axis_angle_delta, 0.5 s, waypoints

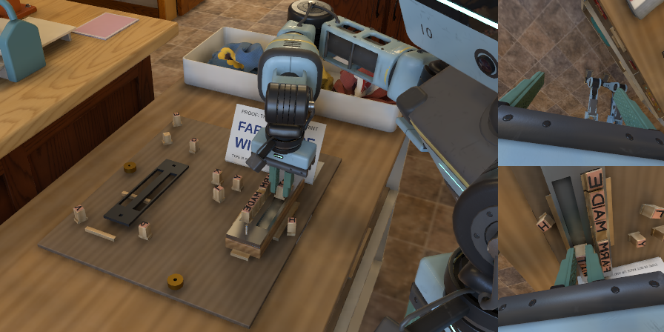R 364 -298 73, -4 -14 -99, 78 -62 6, 15. L 414 307 329, 0 0 -100, 0 -100 0, 110. Base. Camera 630 496 737, -20 -78 -59, -97 23 2

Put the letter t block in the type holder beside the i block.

right position: -0.3 -0.3 -0.7; rotation: 0.59 0.78 0.19 2.4; gripper: 1.0
left position: 0.0 0.0 0.0
base: -0.1 0.0 0.0
